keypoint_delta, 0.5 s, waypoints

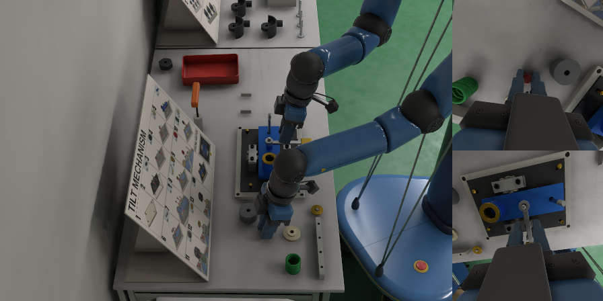R 103 1194 1145, -20 98 0, 4 1 100, 22. L 44 1268 902, -24 97 -6, -22 0 97, 17. Base. Camera 1286, -3 74 68, 100 4 0

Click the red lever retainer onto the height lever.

R463457544493500466497500534 L500499501501499491498499507 B500500500
